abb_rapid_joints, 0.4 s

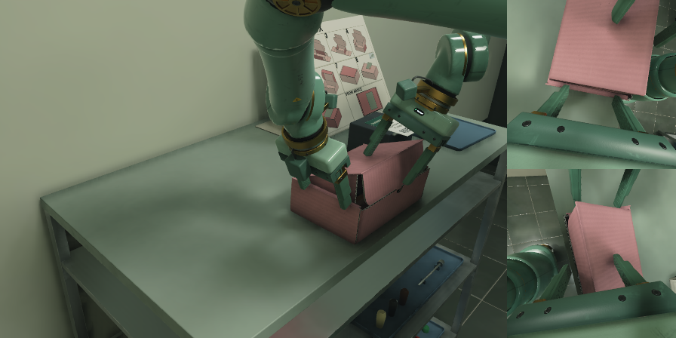R joints 98 10 -113 113 76 -66 42, 392 60 934, 28 31 -91, 96 -1 30, 78. L joints 112 41 -141 104 -66 35 113, 444 180 902, 0 -43 -90, -100 2 0, 79. Torso joints 353. Base. Camera 42 743 1290, 64 -62 -45, -70 -72 1
T_ROB_R: MoveAbsJ [98.1,9.9,-113.1,113.0,75.8,-66.3,41.6], vmax, fine, tool0;
T_ROB_R: g_MoveTo 77.9;
T_ROB_L: MoveAbsJ [112.3,41.2,-141.2,104.4,-66.1,34.6,113.1], vmax, fine, tool0;
T_ROB_L: g_MoveTo 79.4;
Set_torso [353.3];
Set_base [0.0,0.0,0.0];

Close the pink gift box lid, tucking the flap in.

T_ROB_R: MoveAbsJ [97.7,10.1,-112.4,111.2,82.7,-63.8,36.6], vmax, fine, tool0;
T_ROB_R: g_MoveTo 87.5;
T_ROB_L: MoveAbsJ [111.5,40.3,-141.6,103.7,-66.4,34.3,113.5], vmax, fine, tool0;
T_ROB_L: g_MoveTo 79.7;
